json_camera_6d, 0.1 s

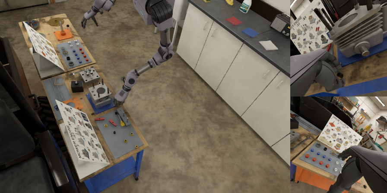R -473 -611 1727, -9 61 78, -92 25 -30, 96, tips 15 -12 123, 26 105 124, 5 106 125, -16 106 122, -40 102 103. L -198 45 1527, -9 61 79, 69 -53 49, 27, tips 15 -26 124, 22 -68 125, 5 -68 125, -11 -40 66, -27 -37 60. Base. Camera 1256, 9 -61 -78
{"right": {"position": [-0.473, -0.611, 1.727], "rotation": [0.376, 0.749, -0.545, -0.922, 0.246, -0.298], "gripper": 0.096, "thumb": [0.015, -0.012, 0.123], "index": [0.026, 0.105, 0.124], "middle": [0.005, 0.106, 0.125], "ring": [-0.016, 0.106, 0.122], "little": [-0.040, 0.102, 0.103]}, "left": {"position": [-0.198, 0.045, 1.527], "rotation": [-0.718, -0.586, 0.375, 0.690, -0.531, 0.491], "gripper": 0.027, "thumb": [0.015, -0.026, 0.124], "index": [0.022, -0.068, 0.125], "middle": [0.005, -0.068, 0.125], "ring": [-0.011, -0.040, 0.066], "little": [-0.027, -0.037, 0.060]}, "base": [0.000, 0.000, 0.000]}

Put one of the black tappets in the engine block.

{"right": {"position": [-0.473, -0.611, 1.727], "rotation": [0.376, 0.749, -0.545, -0.922, 0.246, -0.298], "gripper": 0.096, "thumb": [0.015, -0.012, 0.123], "index": [0.026, 0.105, 0.124], "middle": [0.005, 0.106, 0.125], "ring": [-0.016, 0.106, 0.122], "little": [-0.040, 0.102, 0.103]}, "left": {"position": [-0.198, 0.045, 1.527], "rotation": [-0.718, -0.586, 0.376, 0.691, -0.531, 0.491], "gripper": 0.021, "thumb": [0.015, -0.030, 0.124], "index": [0.022, -0.063, 0.125], "middle": [0.005, -0.063, 0.125], "ring": [-0.011, -0.040, 0.066], "little": [-0.027, -0.037, 0.060]}, "base": [0.000, 0.000, 0.000]}
